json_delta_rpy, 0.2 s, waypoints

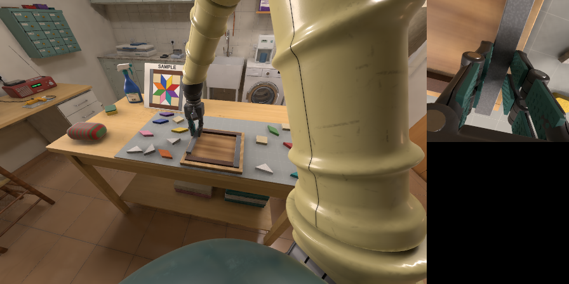R 691 -171 932, 0 0 -100, 54 84 0, 23. Base. Head -22 41. Camera 128 -32 1361, 70 -28 -66, -38 -93 0

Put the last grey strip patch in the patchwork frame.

{"arm": {"position": {"x": 0.2, "y": -0.2, "z": -5.2}, "rotation": {"roll": 0.1, "pitch": 0.2, "yaw": -0.2}, "grip": 0.16}, "base": {"forward": 0.2, "left": 0.0, "turn_left": 0.0}}
